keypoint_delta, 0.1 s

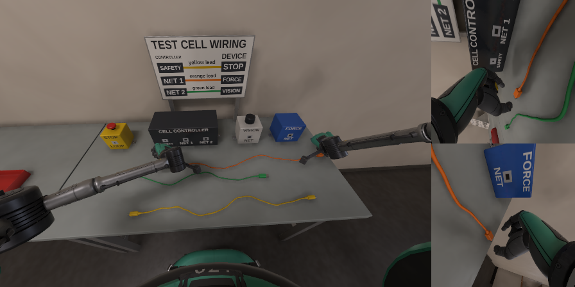R 503 515 432, 67 74 9, -13 0 99, 26, tips 15 19 125, 15 75 125, 6 43 74, -10 40 66, -21 39 59. L -246 513 358, -68 73 -4, 4 -1 -100, 26, tips 15 -19 125, 15 -75 125, 6 -43 75, -10 -40 66, -21 -39 59. Base. Head -2 43. Camera 563, 0 74 67, 100 0 0

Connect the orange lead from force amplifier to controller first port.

R500500500501501495500501504t500500500i500500500m500500499r500500500l499500500 L501501499500499506500499497t500500500i500499500m500499500r500500500l500500500 B500500500
